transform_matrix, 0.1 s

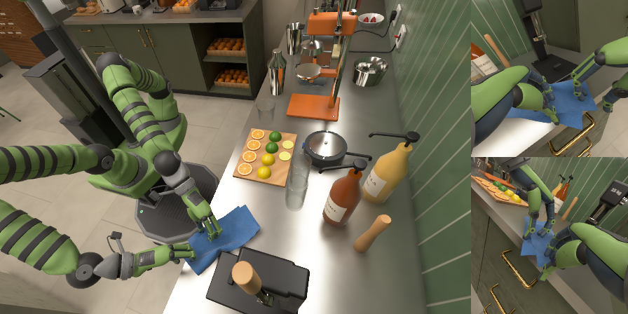R 521 -452 9, 27 24 -93, 83 44 35, 39, tips 15 14 147, 23 68 144, 5 67 144. L 560 -361 21, 9 -30 -95, -95 26 -17, 34, tips 15 -16 146, 23 -66 144, 6 -66 144. Camera 828 -546 707, -30 56 -77, 94 32 -14
right matrix: -0.496 0.827 0.265 0.521 0.864 0.442 0.240 -0.452 0.081 0.348 -0.934 0.009; gripper: 0.039; thumb: 0.015 0.014 0.147; index: 0.023 0.068 0.144; middle: 0.005 0.067 0.144
left matrix: -0.296 -0.951 0.093 0.560 -0.920 0.257 -0.297 -0.361 0.259 -0.174 -0.950 0.021; gripper: 0.034; thumb: 0.015 -0.016 0.146; index: 0.023 -0.066 0.144; middle: 0.006 -0.066 0.144

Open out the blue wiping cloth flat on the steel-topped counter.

right matrix: -0.485 0.794 0.367 0.516 0.871 0.402 0.281 -0.448 0.076 0.456 -0.887 0.008; gripper: 0.037; thumb: 0.015 0.015 0.147; index: 0.023 0.067 0.144; middle: 0.006 0.066 0.144
left matrix: -0.296 -0.950 0.094 0.560 -0.920 0.257 -0.294 -0.360 0.256 -0.174 -0.951 0.019; gripper: 0.035; thumb: 0.013 -0.014 0.146; index: 0.023 -0.065 0.144; middle: 0.006 -0.065 0.144
